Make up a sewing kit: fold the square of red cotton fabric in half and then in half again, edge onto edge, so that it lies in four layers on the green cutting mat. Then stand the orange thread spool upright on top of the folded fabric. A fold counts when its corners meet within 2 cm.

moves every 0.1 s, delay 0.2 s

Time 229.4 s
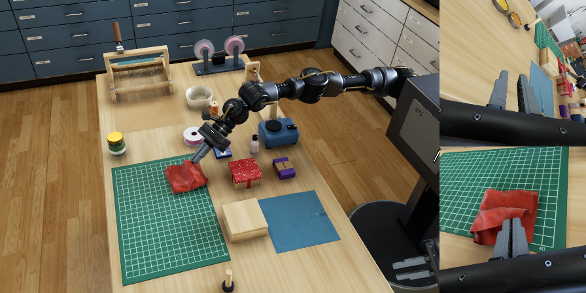C543 R475744483436556448437500578002e578708542 L606728372410543502474441577016e723717348

hold
R500500500
hold
hold
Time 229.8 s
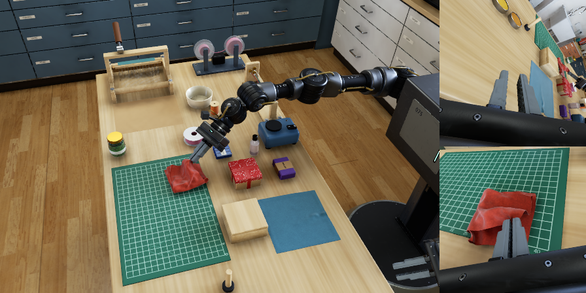C543 R475744483436556447436500577002e578708543 L606728372410543502474441577016e723717348

hold
R502506502501499499500
R503513504501498499500
R503516504503499499500
R502514504504500500500
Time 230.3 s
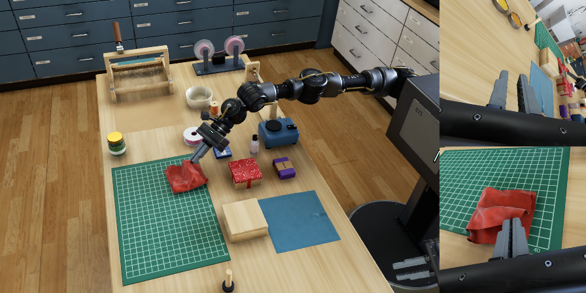C543 R475746484437557447435499576002e578709544 L607728372410543502474441577016e723717348

R502507501
hold
hold
hold
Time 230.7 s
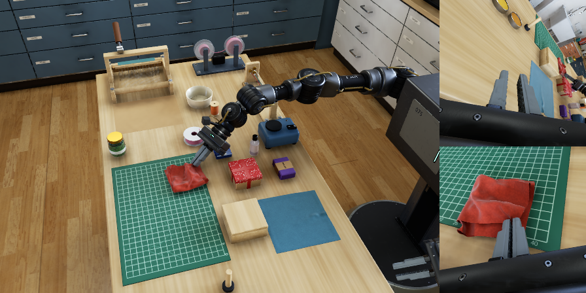C543 R476750485437559449435497576002e577710546 L606728372410543502474441577016e723717348

hold
R497500499499501501500
R494499498498503503500
R492500496497505504500
R490499496496506505500
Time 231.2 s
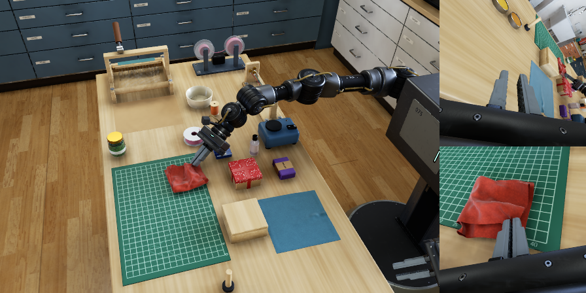C543 R475750485435557449437497577002e577711545 L606728372410543502474441577016e723717348

R491500496497505505500
R493499497498504504500
R496499498
R499500500499501501500
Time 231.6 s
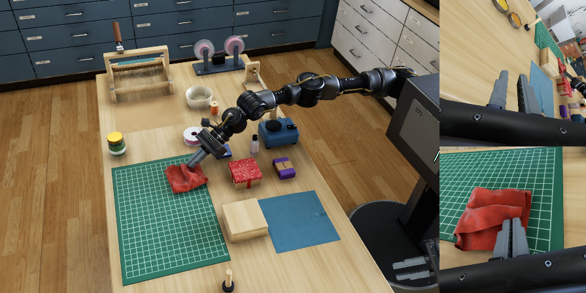C543 R471750483428551452443496582002e577714544 L606728372410543502474441577016e723717348

hold
hold
hold
hold
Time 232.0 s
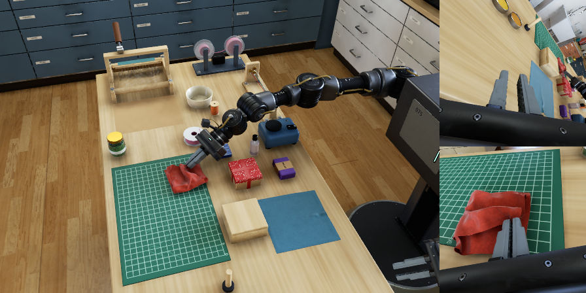C543 R471750483428550452443497582002e577714545 L606728372410543502474441577016e723717348

R500493498500501501500
R500487496499502502500
R501481494498504503500
R500478493497504504500
R498476491497504505500
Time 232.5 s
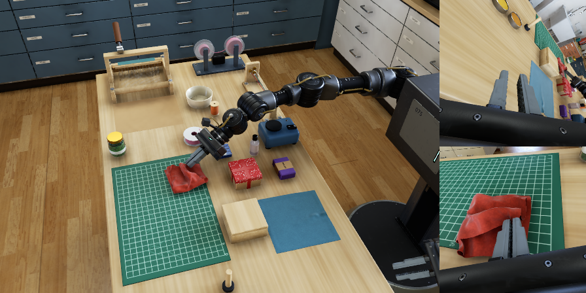C543 R471746482426548453445496584002e577712545 L606728372410543502474441577016e723717348

R495478490497504506500
R495482490497504505500
R495486492498503504500
R497492496
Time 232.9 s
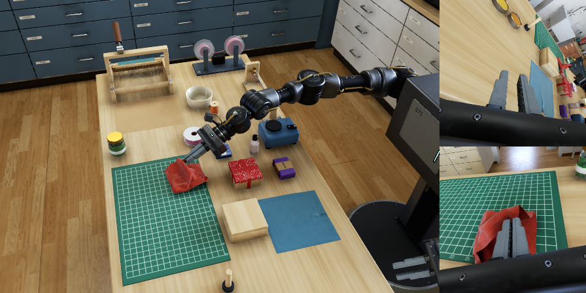C543 R470736477419540456451497587002e578710542 L606728372410543502474441577016e723717348

hold
R500499501499500501500
R500500501
R500501501500500500500
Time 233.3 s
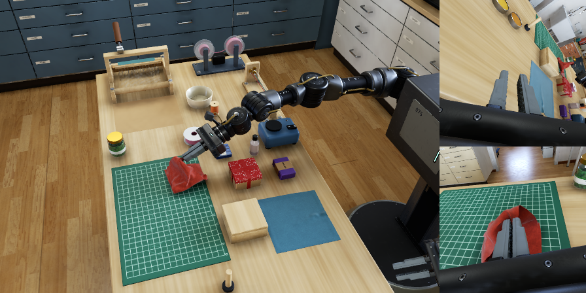C543 R469734476418538457452496588002e579710540 L606728372410543502474441577016e723717348

hold
hold
hold
hold
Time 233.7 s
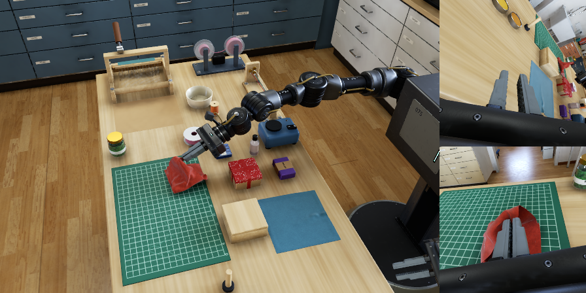C543 R469735476418537457452496588002e579710541 L606728372410543502474441577016e723717348

R499505500500500499500
R498510500
R499515500501500498500
R500516502502500498500
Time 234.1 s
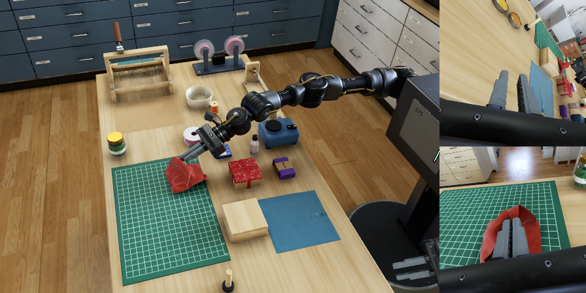C543 R468737477418538457452497588002e579711539 L606728372410543502474441577016e723717348

R501514504502500498500
R502511506501500498500
R502506505
R501502502500500499500
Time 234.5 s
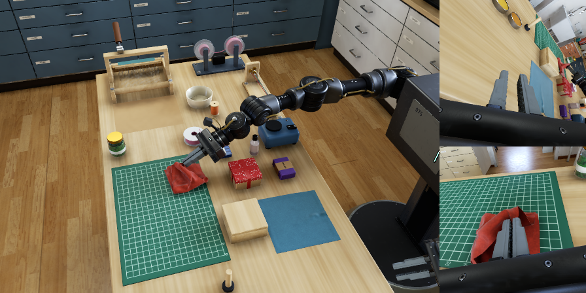C543 R469742478419541458452496588002e579713539 L606728372410543502474441577016e723717348

hold
hold
R500500500
R500504502501500499500
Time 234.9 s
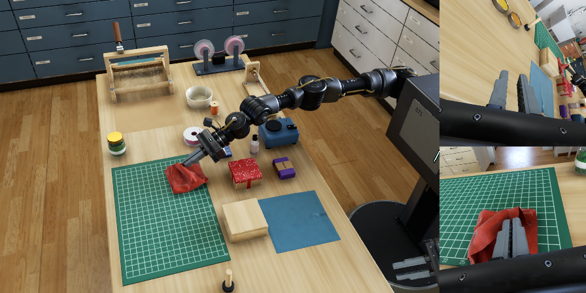C543 R469743478420542458452497588002e579713540 L606728372410543502474441577016e723717348

R502511505502499498500
R504515507502496496500
R506514510503494494500
R507509510503492494500
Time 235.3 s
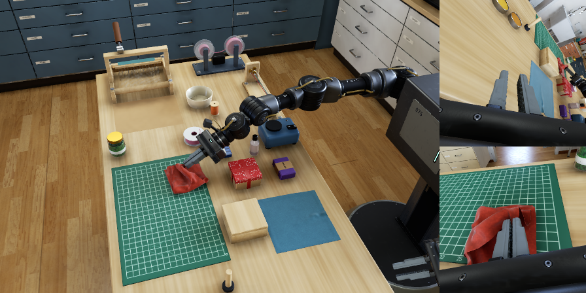C543 R470747480422545457450496586002e578714541 L606728372410543503474441577016e723717348

R510505509504490494500
R511504509504490494500
R511502509504492495500
R508501506502494496500
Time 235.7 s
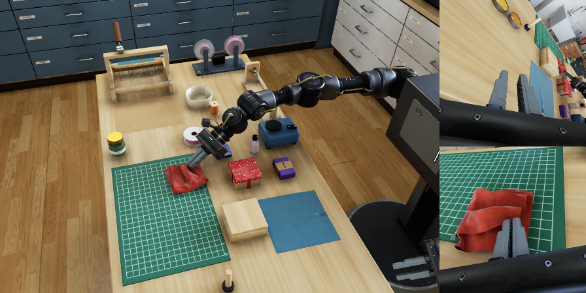C543 R473750484432554450439496579002e577712545 L606728372410543502474441577016e723717348

R504500503501497498500
hold
hold
R500500500
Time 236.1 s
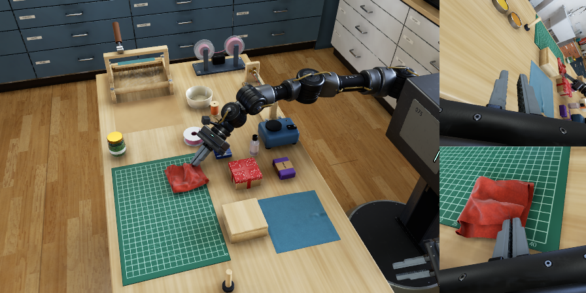C543 R475750485437557448435497576002e577711547 L606728372410543502474441577016e723717348

R500500500500500500516
hold
hold
hold
hold
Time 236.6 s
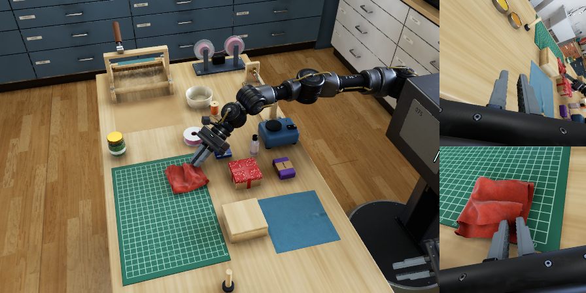C543 R475750485437557448435497576018e577711546 L606728372410543502474441577016e723717348

hold
R501493501500502500500
R503486503500504498500
R508481507501507496500
R513481510501509495500
R518484516503511493500
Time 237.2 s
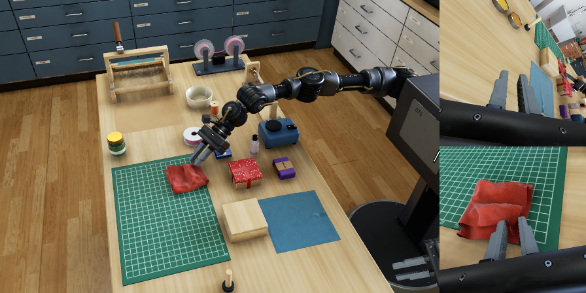C543 R477746486435559452439498579018e577707548 L606728372410543502474441577016e723717348

R520487520503511492500
R514492513502507495500
R506498505
R501501501501500499500
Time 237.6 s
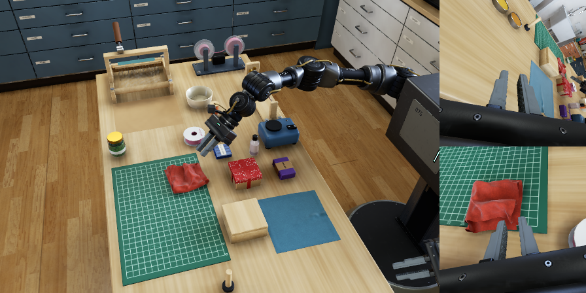C543 R483740493435566463450500587018e577700556 L607728372410543503474441577016e723717348

hold
R500499500
hold
hold
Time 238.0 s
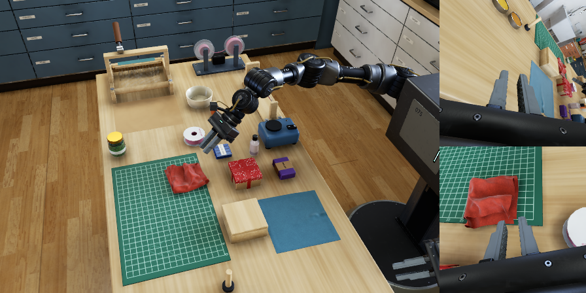C543 R484740493435567463451500587018e577700556 L606728372410543502474441577016e723717348

R496504489497496501481
R492509479495493503500
R490513477495492504500
R489515480496493504500
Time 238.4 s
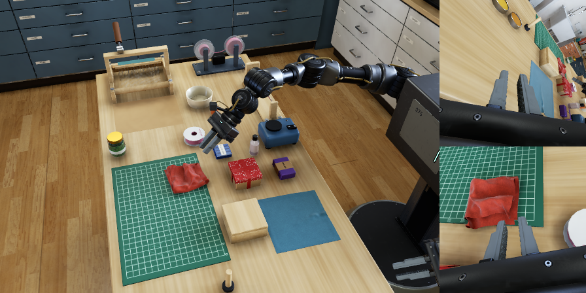C543 R483741490436565459447502585011e577702553 L607728372410543502474441577016e723717348

R490515485497495503500
R491515490498497502500
R493511497499498502500
R496507503
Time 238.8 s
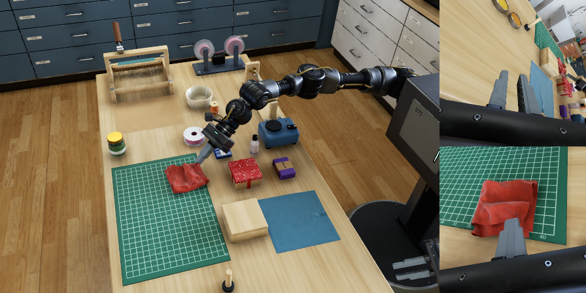C543 R478748482437560450440503580000e578709545 L606728372410543502474441577016e723717348

R497504508501500502500
R497503509
R497503508501500501500
R498503506501500501500
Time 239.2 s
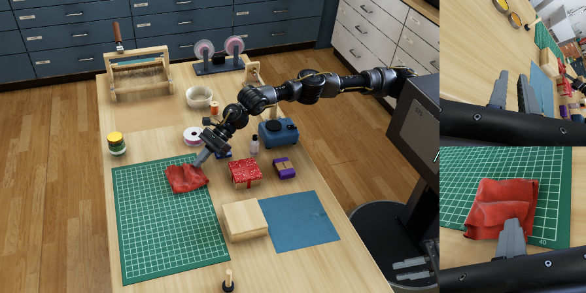C543 R477750484436559450439501579000e577711546 L606728372410543502474441577016e723717348

R500502504
hold
hold
hold
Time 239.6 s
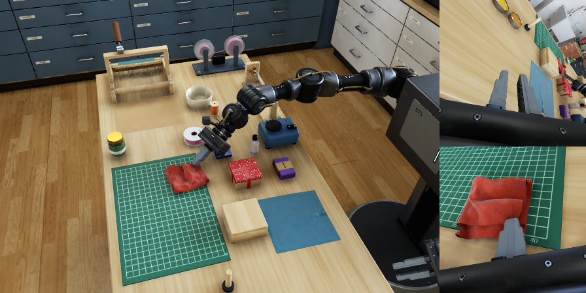C543 R476751486436558450439500579000e577711549 L607728372410543502474441577016e723717348

R500494501
R501488502
R506482506502503498500
R513479512503506496500
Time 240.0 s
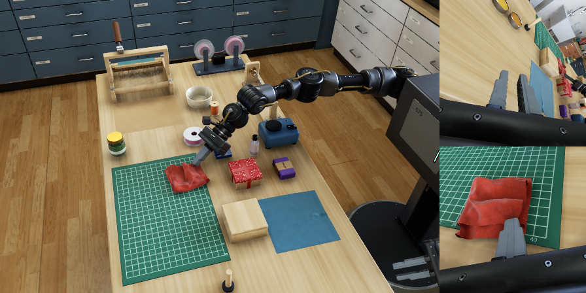C543 R476749486436559451439500579000e577709549 L606728372410543502474441577016e723717348

R518479517504509494500
R519483518504510494500
R512491512503507495500
R504497505
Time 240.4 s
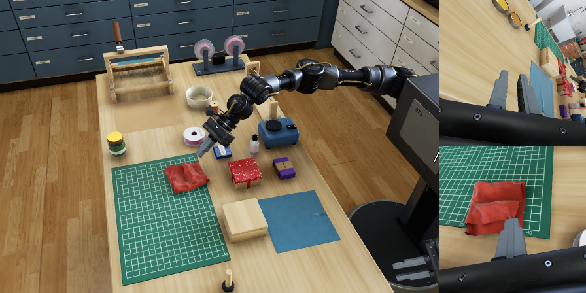C543 R482741492435565461448500586000e577701556 L606728372410543503474441577016e723717348

hold
hold
hold
R505491514499504502540
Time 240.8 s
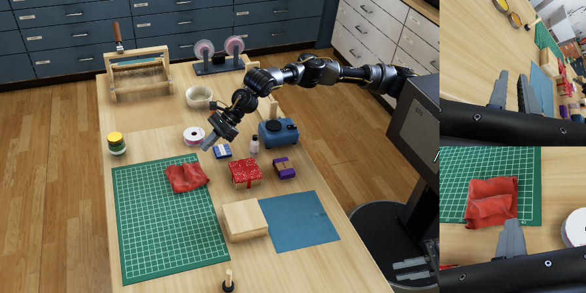C543 R483740493435567463450500587000e577700556 L606728372410543502474441577016e723717348

R509483531498509503540
R513476552498513504540
R515475563498516505539
R515482566498517505500
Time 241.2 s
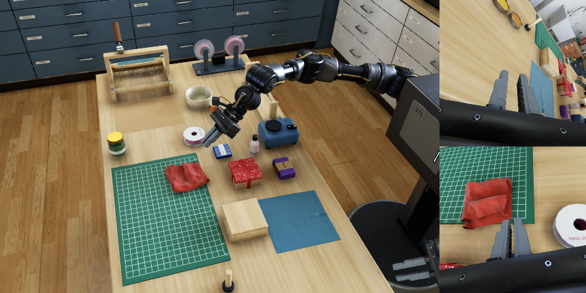C543 R486736502431564468458500591020e577698570 L606728372410543503474441577016e723717348

R514492563498516505500
R511500565499516504500
R510504568500517504500
R509505565500517504500
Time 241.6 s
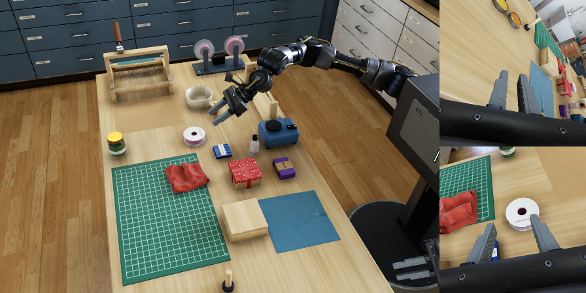C543 R491729529420558484480500598052e581698593 L607728372410543503474441577016e723717348

R508505560500515504500
R506505547500512503500e510501523
R504504532501508502500
R502501515
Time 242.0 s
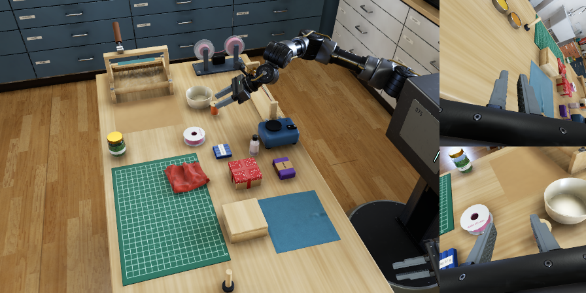C543 R495731555415553502502500600052e586700607 L606728372410543503474441577016e723717348

R501501505500502500500
hold
hold
hold
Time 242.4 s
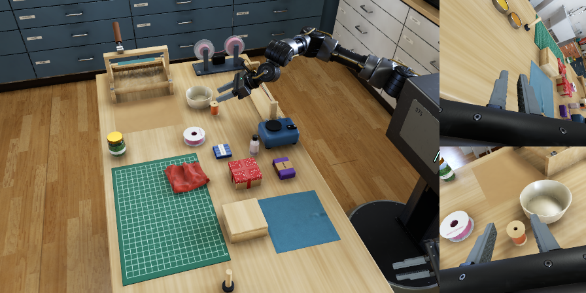C543 R495732561415552507508500600052e587700608 L606728372410543502474441577016e723717348

R495507500
R491516500
R488524501
R489527501
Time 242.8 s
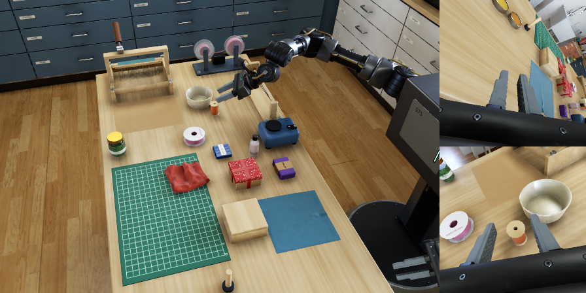C543 R494734560415552507508500600052e586702608 L607728372410543502474441577016e723717348

R491526501
R494523501
R497514501
hold
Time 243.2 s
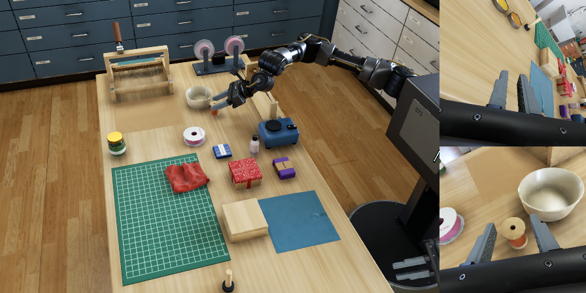C543 R490745561415552507508500600052e585708607 L606728372410543502474441577016e723717348

hold
hold
hold
R500500500500500500478
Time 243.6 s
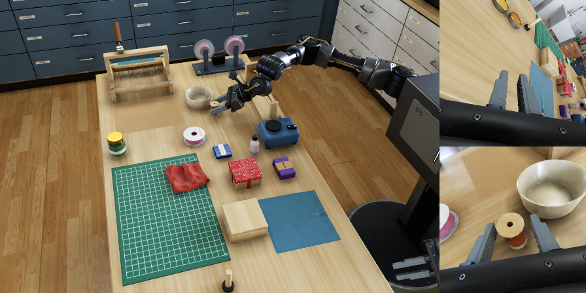C543 R489747561415552507508500600052e585708608 L606728372410543502474441577016e723717348

hold
hold
hold
hold
hold
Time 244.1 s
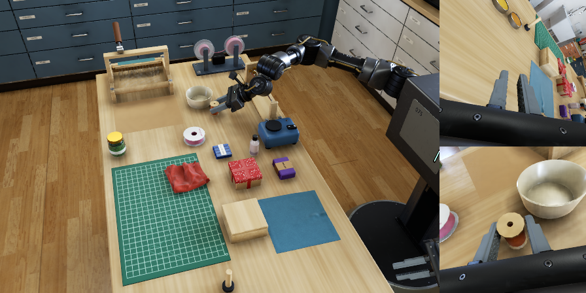C543 R489747561415552507508500600034e585708608 L606728372410543502474441577016e723717348

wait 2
R501486499500499500500
R502472496
R503466491500498500500
R502468483500496500500
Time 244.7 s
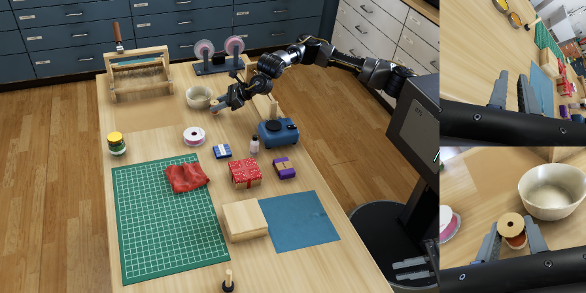C543 R490742560415552506507500600034e585706607 L606728372410543502474441577016e723717348

R496476463500492500500
R490483444500488500500
R487490432500486500500
R487495430500485500500e488495460
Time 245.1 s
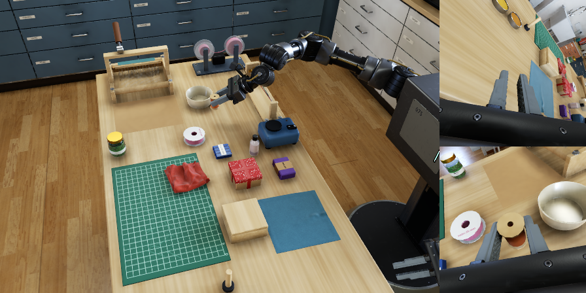C543 R488731546415552497496500600034e582701599 L607728373410543502474441577016e723717348

R487499430500485500500e489496456
R486500430500486501500
R486502432500487501500
R486503433500487500500
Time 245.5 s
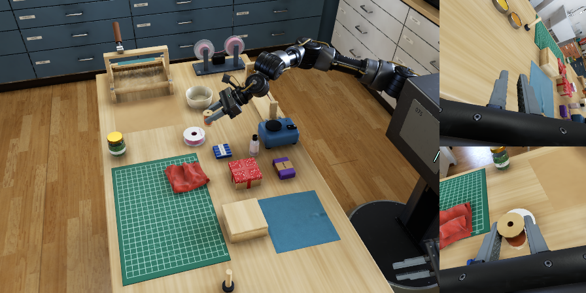C543 R483730517417553480476500597034e578699580 L606728372410543502474441577016e723717348

R487504441500489500500
R488505448499491501500
R488510455499493501500
R488515462500494500500
